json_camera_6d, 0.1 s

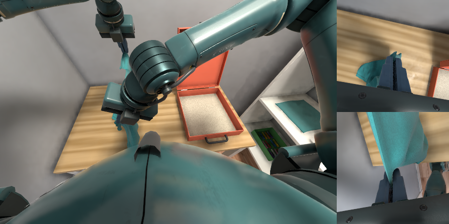R -135 21 325, -55 42 72, 84 24 50, 3. L -182 -262 466, -10 23 97, 99 -7 12, 3. Base. Camera 534, 0 -60 -80
{"right": {"position": [-0.135, 0.021, 0.325], "rotation": [-0.035, -0.877, 0.479, 0.835, 0.238, 0.496], "gripper": 0.003}, "left": {"position": [-0.182, -0.262, 0.466], "rotation": [-0.098, -0.971, 0.218, 0.990, -0.074, 0.116], "gripper": 0.003}, "base": [0.000, 0.000, 0.000]}

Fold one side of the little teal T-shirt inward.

{"right": {"position": [-0.159, -0.005, 0.302], "rotation": [-0.027, -0.886, 0.462, 0.806, 0.254, 0.535], "gripper": 0.005}, "left": {"position": [-0.206, -0.287, 0.444], "rotation": [-0.095, -0.980, 0.178, 0.982, -0.063, 0.178], "gripper": 0.000}, "base": [0.000, 0.000, 0.000]}
